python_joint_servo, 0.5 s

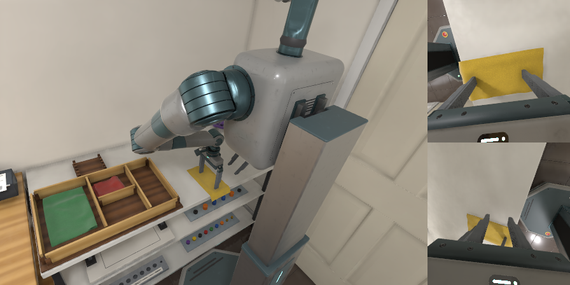R joints 50 51 -121 133 2 -64 19, 318 -193 60, 32 23 -92, -94 0 -33, 51. L joints 48 7 -102 97 45 -81 7, 365 -68 3, 0 0 -100, 100 -1 0, 127. Torso joints 928. Base. Camera -319 550 855, 62 -56 -56, -60 -79 12
right.servo_j([0.877, 0.892, -2.108, 2.328, 0.029, -1.116, 0.332])
right.gripper.move(0.051)
left.servo_j([0.834, 0.127, -1.783, 1.686, 0.794, -1.408, 0.130])
left.gripper.move(0.127)
torso.move(0.928)
base.move(0.000, 0.000, 0.000)

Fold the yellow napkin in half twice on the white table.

right.servo_j([0.658, 0.870, -2.129, 2.340, -0.372, -1.226, 0.409])
left.servo_j([0.832, 0.126, -1.786, 1.680, 0.793, -1.406, 0.126])
